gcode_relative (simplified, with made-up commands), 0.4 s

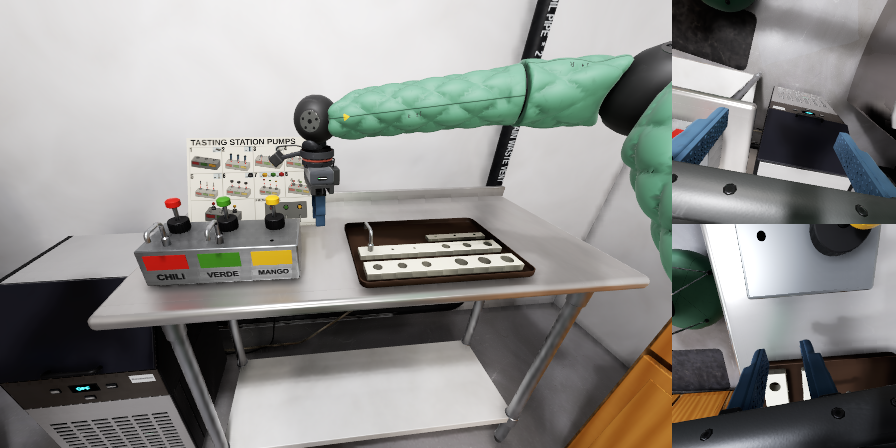R 693 -24 1080, -2 1 -100, 99 12 -2, 34. L 485 515 1200, 0 0 -100, 0 100 0, 110. Base. Head -6 27. Camera 150 -6 1343, 88 -9 -46, -10 -99 0

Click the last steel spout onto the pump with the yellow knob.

T1 G91 G1 X12.9 Y-47.9 Z-14.4 A0.1 B0.0 C16.9 S33.6
